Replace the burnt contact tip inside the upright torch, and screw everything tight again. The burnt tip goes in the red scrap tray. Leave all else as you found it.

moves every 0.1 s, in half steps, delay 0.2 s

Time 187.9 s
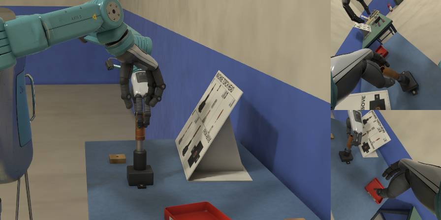C512 R490560553501600500580500560040t515519624i524574625m506574625e428523481 L486588624500600501460499592038t515480624i524427625m507427625e444523708

L499500498498422501500e504526500
L503500501500414500500
L502498499499404498500
L502498499499396498500
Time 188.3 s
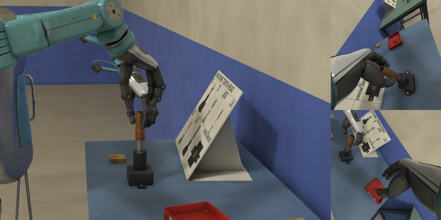C512 R490560553501600500580500560040t515519624i524574625m506574625e428523481 L486589624499600500417499556038t515480624i524427625m507426625e445523706

L502500499500394500500e534500421
L503500501502392499500
L501500502503392501500
L500502500503392501500e523516406
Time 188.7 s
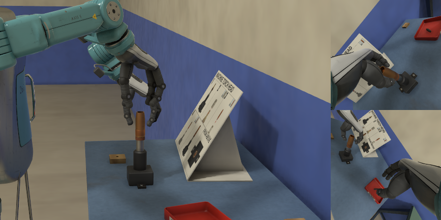C512 R490560553501600500580500560040t515519624i524574625m506574625e428523481 L486588624500600499401500483038t515480624i524427625m507426625e452524692

L500502500503392501500e515494402
L497500499503394501500
L497498499503408501500
L497500499503428501500
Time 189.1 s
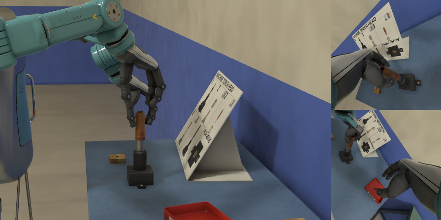C512 R490560553501600500580500560040t515519624i524574625m506574625e428523481 L486588624500600499442499418038t515480624i524427625m507426625e455526673

L498500501500458500500
L498500501500484500500
hold
hold
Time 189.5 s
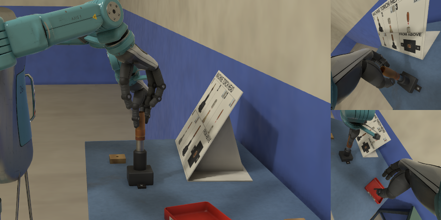C512 R490560553501600500580500560040t515519624i524574625m506574625e428523481 L486588624500600500475500403038t515480624i524427625m507426625e456530667

Lt500498500i500502500m500502500
Lt500493500i500507500m500507500
Lt500488500i500511500m500511500
Lt500496500i500502500m500501500
Lt502480494i499509497m499509497
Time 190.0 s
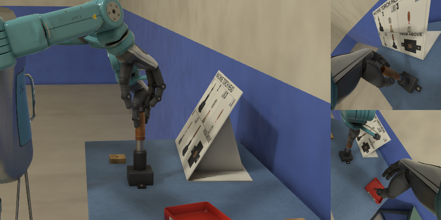C512 R490560553501600500580500560040t515519624i524574625m506574625e428523481 L486588624500600500474500403023t515473624i524434626m507434625e456530666

Lt505463483i497518493m499516492
L501500502500504500500t507452471i497526489m499524488
L501500502500524500500t507454472
L504498500499550498500t508454472i495526489m498522489
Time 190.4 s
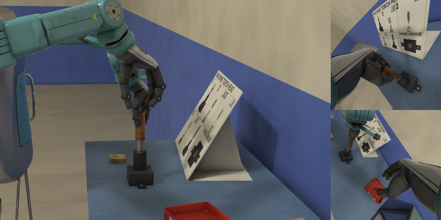C512 R490560553501600500580500560040t515519624i524574625m506574625e428523481 L486588624499600500473500404018t515469623i525435625m507436624e456530667

L506498499499578498500t511457476i492521492e496456547
L502498499500598500500t516463481i492516494m493520491
L500498500498608501500t519469486i493512495m494517493
L500500500499610503500t519475490i494510496m495514494
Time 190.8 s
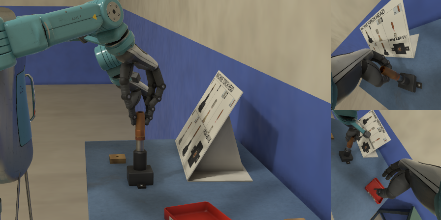C512 R490560553501600500580500560040t515519624i524574625m506574625e428523481 L486588624500600500428501430013t505466622i527440624m510435624e455523676

L502500499498608501500t518481494i496509497m499509497
L503500497498608501500t513484495i497509497m500506498e471494590
L502500495498610501500t508484495i498511497m501504499
L500500494498610501500t505482494i498513496e466494573
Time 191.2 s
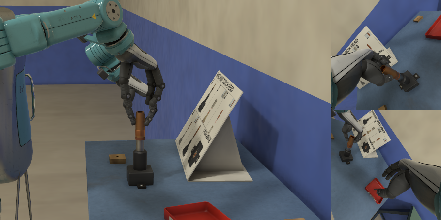C512 R490560553501600500580500560040t515519624i524574625m506574625e428523481 L486588625500600501400500502018t518469624i524434625m505439624e450521696

L497500493498598501500t504477491i498515495m500505497
L496500491498584501500t504471488i498518494m500509496
L494500492498576501500t504470487i497519493m500510495
L495500493498574501500t505467485i497522492m500513494
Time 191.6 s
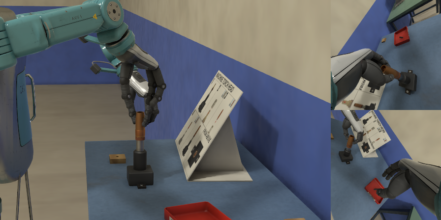C512 R490560553501600500580500560040t515519624i524574625m506574625e428523481 L487588625500600501431499572018t517469624i524434625m506438624e444520707

L495500493499572503500t506467485e505540502
L495500493499572503500e508562499
L493500494499578503500t505468486i497521493m500512495
L491500495499586503500t505470487i497520493m500511495
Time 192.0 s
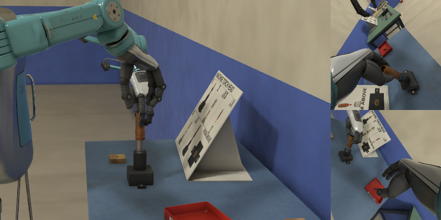C512 R490560553501600500580500560040t515519624i524574625m506574625e428523481 L487588625501600501470499595017t517469624i524434625m506439624e445527708

L491500495499596503500t504472488i498519493m500510495
L492502497502604504500t504474490i498518494m500509496
L492502497502608504500t503475490i498517494e536514400
L491502499501610502500t503476491m500508496
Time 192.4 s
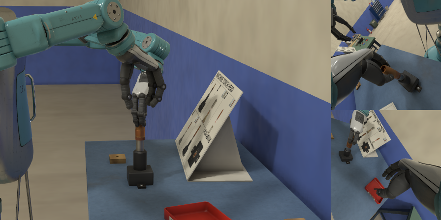C512 R490560553501600500580500560040t515519624i524574625m506574625e428523481 L487588624501600500537500593017t517469624i524434625m506439624e450537697

L492502501501612502500t501476492i498516495m500506497
L491502504503612501500t498477492
L492500506503592503500t495476491i499518494e504488396
L492500508503558503500t493477491
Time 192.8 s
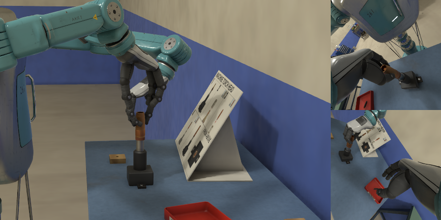C512 R490560552501600500580500560040t515519624i524574625m506574625e428523481 L487588623501600498592499538016t524469624i523433626m505442623e456537672

L498498505499482498500t492477491m501500499
hold
L498498505
hold
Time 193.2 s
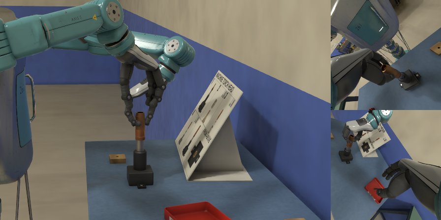C512 R490560553501600500580500560040t515519624i524574625m506574625e428523481 L487588623502600497595499532016t518468624i525433626m505441623e456536670

hold
L497500503503500503500t498485496i498512497m500502500
L498500501505498507500t500496499i499503499m500501500
L498498501t500501500i500499500m500499500
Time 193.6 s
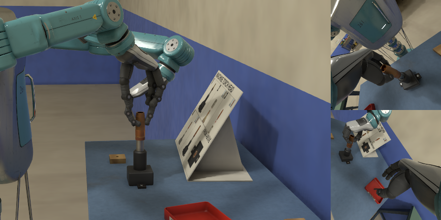C512 R490560553501600500580500560040t515519624i524574625m506574625e428523481 L487588623502600498595499532016t517468624i525433626m505441623e456536670

L499492503503496501500t500501500i500498500m500498500
L499472503503482501500t500501500i500498500m500497500
L498446501501464502500t500502500i500498500m500497500
L495414504500444500500t500507500i500494500m500492501
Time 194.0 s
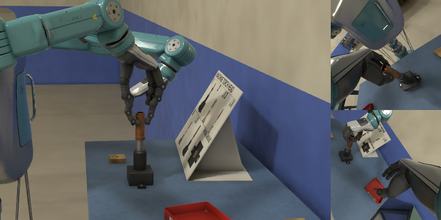C512 R490560553501600500580500560040t515519624i524574625m506574625e428523481 L487586623499600501592500539021t517471624i525431626m505439623e456535670

L491396515500426500500t499513500i500489500m501486502
L482414551500410500500t498517500i499485500m501481502e465458647
L474446592500404500500t498514500i499489500m501484501e436470677
L469470617498406501500i499495499e410484677
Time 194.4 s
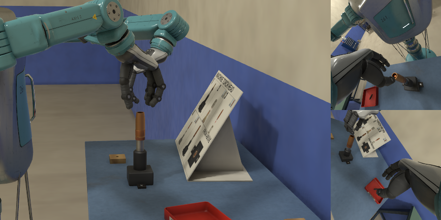C512 R490560553501600500580500560040t515519624i524574625m506574625e428523481 L485568628500600502561499579044t516482624i524421626m506426625e452527692

L468480624498410501500e393488656
L469486626498412501500e381490633
L471484627500412500500e371488611
L476486632500412500500
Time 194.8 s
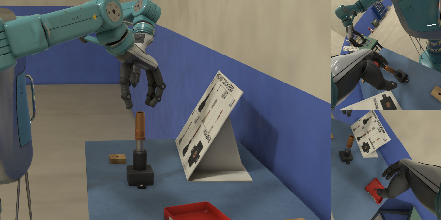C512 R490560553501600500580500560040t515519624i524574625m506574625e428524481 L478562657500600501490499600060t515491624i523416625m506416625e430524725

L476488634500412500500
L474490633501412502500
L471488627501414502500
L473488620500418500500
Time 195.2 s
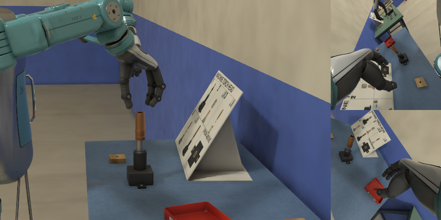C512 R490560553501600500580500560040t515519624i524574625m506574625e428524481 L473560682500600501438499578060t515491624i523416625m506416625e402525741

L477490610500426500500
L483494583501444502500
L490496552503464501500
L495496524502482499500
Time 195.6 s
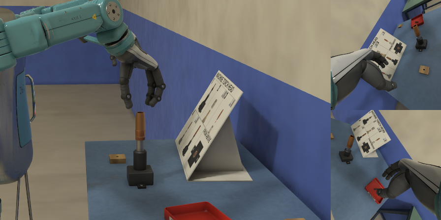C512 R490560553501600500580500560040t515519624i524574625m506574625e428524481 L468558706499600500406499533060t515491624i523416625m506416625e384528745

hold
L500500500
L502502499501500502500
hold
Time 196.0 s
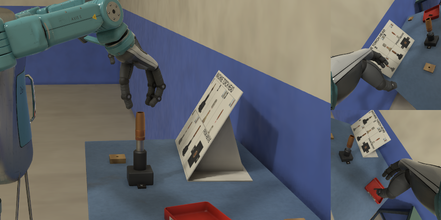C512 R490560553501600500580500560040t515519624i524574625m506574625e428524481 L467557707500600500404500528060t515491624i523416625m506416625e381528745

L500500500
hold
hold
hold
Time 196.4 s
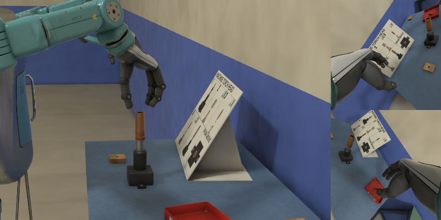C512 R490560553501600500580500560040t515519624i524574625m506574625e428523481 L467557707499600501404499528060t515491624i523416625m506416625e382528745

hold
hold
hold
hold
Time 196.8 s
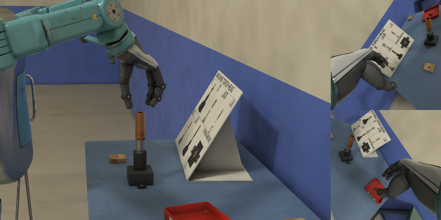C512 R490560553501600500580500560040t515519624i524574625m506574625e428523481 L467557707499600501404499528060t515491624i523416625m506416625e382528745

hold
hold
hold
hold
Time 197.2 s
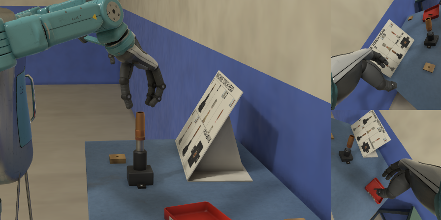C512 R490560553501600500580500560040t515519624i524574625m506574625e428523481 L467557707499600501404499528060t515491624i523416625m506416625e382528745

done
